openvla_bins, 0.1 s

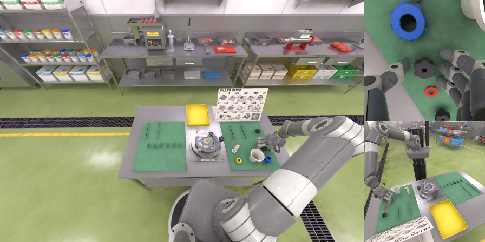R 652 212 948, 0 60 80, -92 -31 23, 52, tips 0 -39 176, 30 37 178, 0 37 178, -30 36 178. Base. Camera 911, 0 -60 -80

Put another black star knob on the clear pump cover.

128 128 128 128 128 128 77 128 131 128 128 125 128 128 123 128 128 125 128 128 128 128
